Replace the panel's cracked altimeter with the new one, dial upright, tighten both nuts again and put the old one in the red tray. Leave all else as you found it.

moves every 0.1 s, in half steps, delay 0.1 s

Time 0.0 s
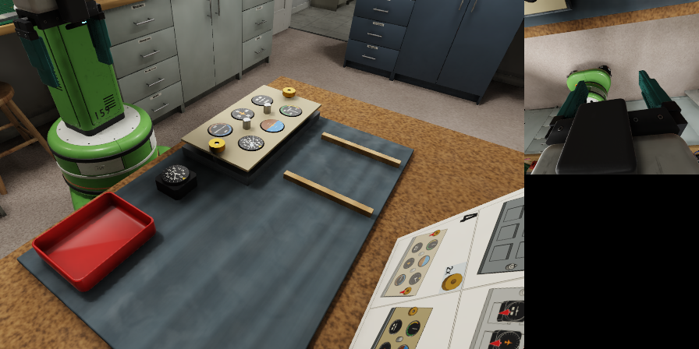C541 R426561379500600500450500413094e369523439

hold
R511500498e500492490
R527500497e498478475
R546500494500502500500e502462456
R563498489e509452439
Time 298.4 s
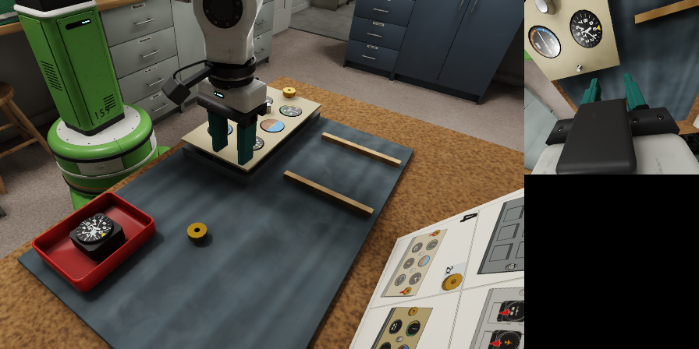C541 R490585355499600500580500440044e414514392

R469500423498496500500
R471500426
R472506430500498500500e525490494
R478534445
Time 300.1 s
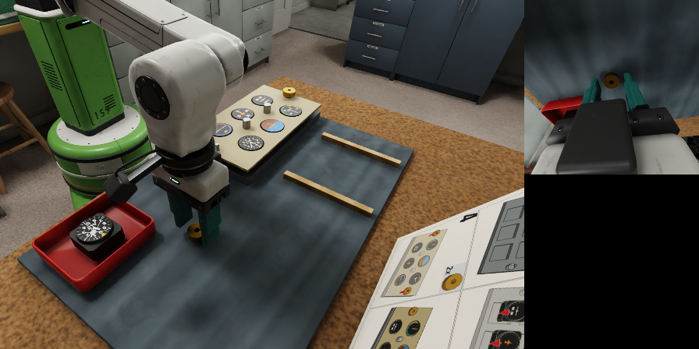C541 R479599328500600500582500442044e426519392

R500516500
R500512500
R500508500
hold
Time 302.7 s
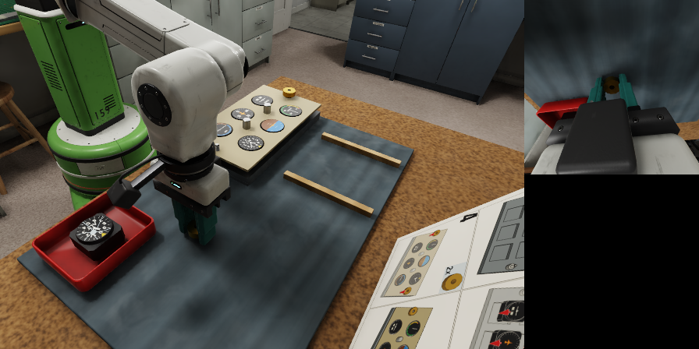C541 R479600328500600499585500447028e425520392

R501462529500464500500e464476497
R503478539502464500500
R504486543502464500500
R502486543500464500500
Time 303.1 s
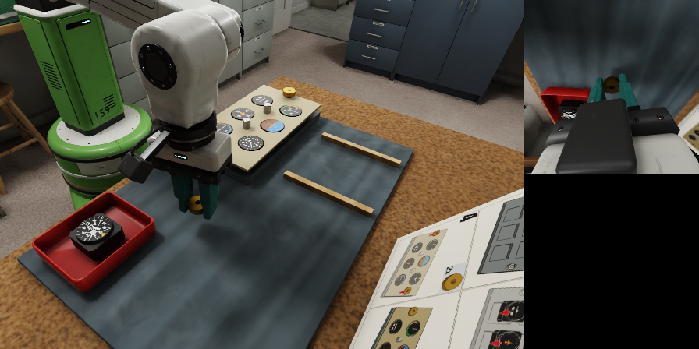C541 R480593334500600499596500471028e418515392

R502488545500464500500
R502488545502464500500
R504488543502464500500
R504486543500464498500e475486502
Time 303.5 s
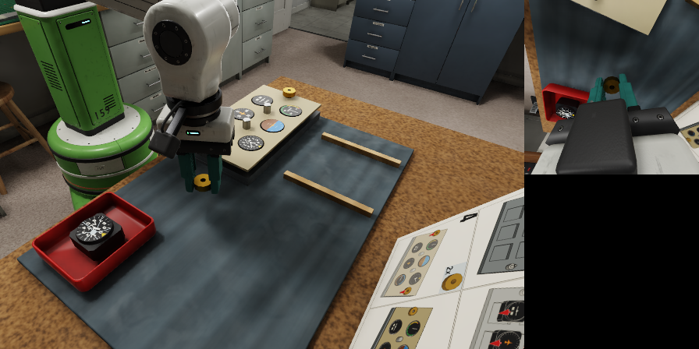C541 R480590343500600499600500497028e412514393

R504488545500464498500
R502488545500464500500
R504488543502464500500
R504486543502464500500
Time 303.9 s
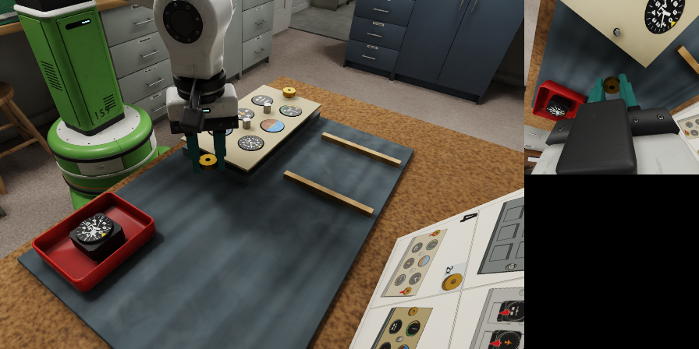C541 R482587353500600499597500524028e407511393

R504488545500464500500
R502490547500464500500
R501496549500464500500
R503502549500466500500e489494502
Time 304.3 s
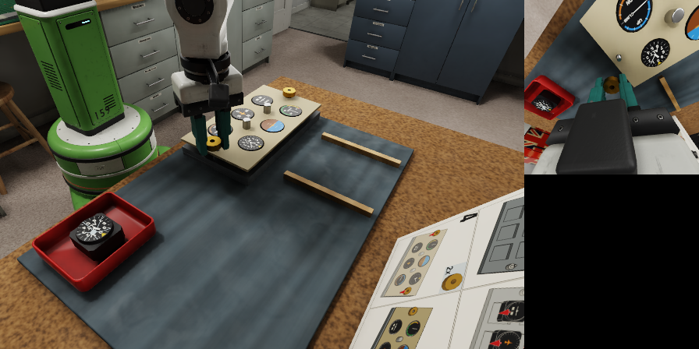C541 R482585363501600499587500550028e403510394

R503512537500474500500e496498501
R500518520502484500500
R501512508
R500504502500498500500
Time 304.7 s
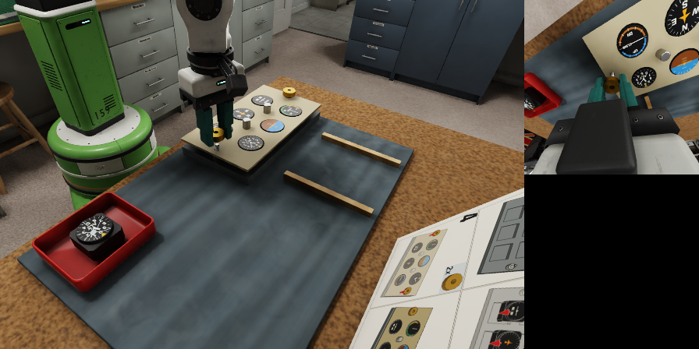C541 R483587370500600500575500566028e402510394

hold
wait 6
R500500500
R500502500
R500504500
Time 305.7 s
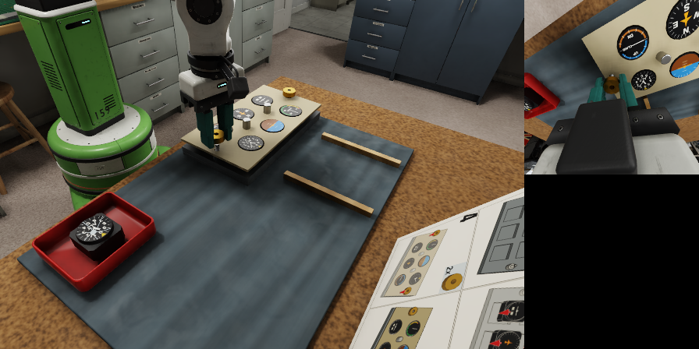C541 R483588371500600500575500566028e402510394

hold
R500502500
R500502500
R500502502
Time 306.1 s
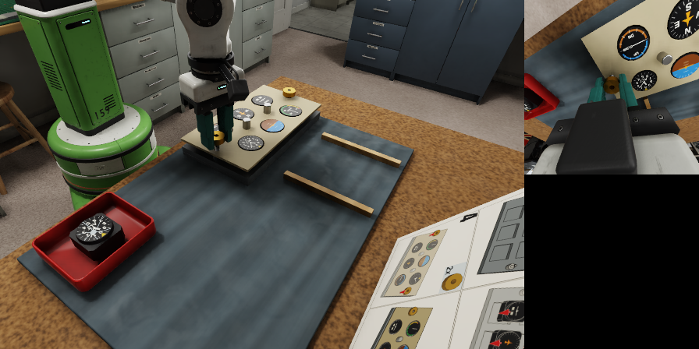C541 R483589371500600500575500566028e402511394

R500502502
R500504500
hold
R500502500
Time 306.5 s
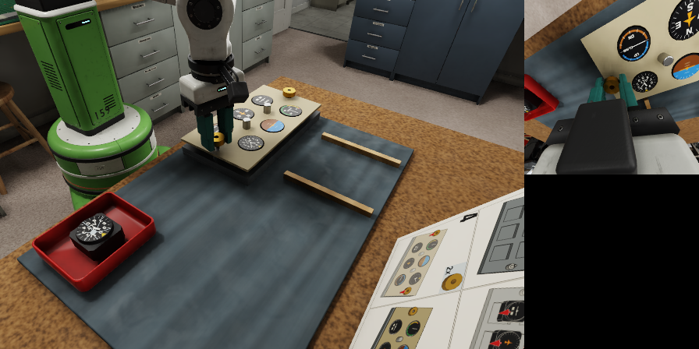C541 R483590371500600500575500566028e402511395

R500502500
R500502500
R500502500
R500502500
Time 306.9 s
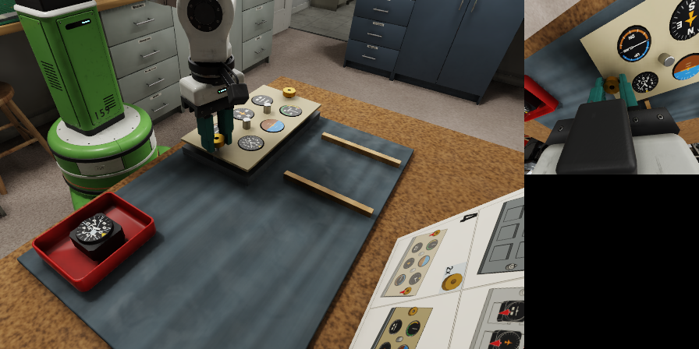C541 R483590371500600500575500566028e402512395

R500502500
R500502500
R500502500
R500502500
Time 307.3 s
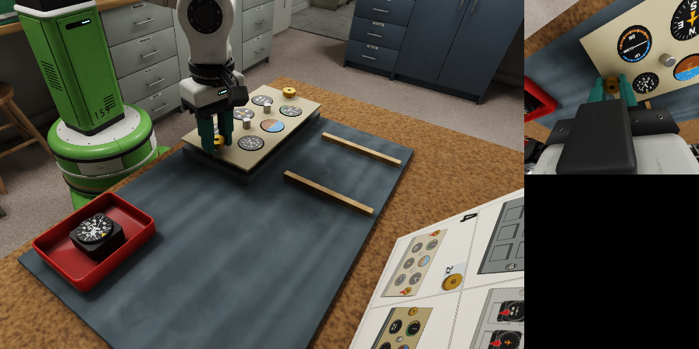C541 R483591371500600500575500566028e402512395

R500502500
R500502502
R500502502
R500498500
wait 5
R500498500500500500504
hold
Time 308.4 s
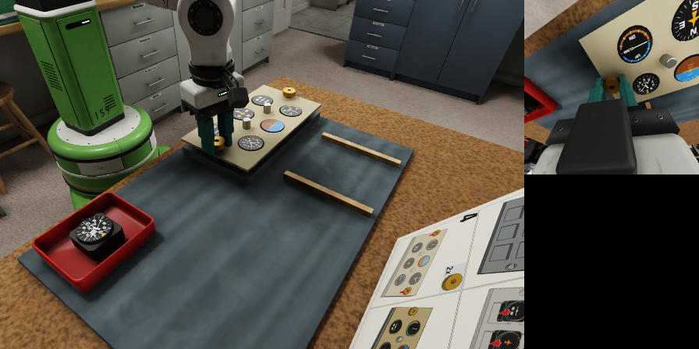C541 R483592371500600500575500566028e402512395

hold
hold
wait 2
R500498500500506500500
R500498500500516500500
